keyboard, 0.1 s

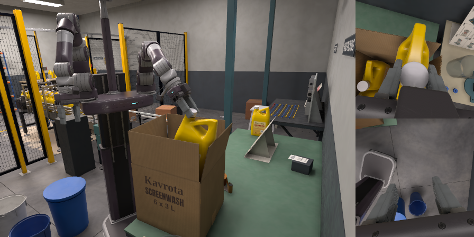R -496 264 908, 2 99 -13, -48 -11 -87, 60. L 53 222 821, 52 80 -30, -49 0 -87, 44. Base. Camera 806, -1 29 96, 100 3 0

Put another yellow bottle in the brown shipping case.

L> a2 f15 w1 i1 j1 x10
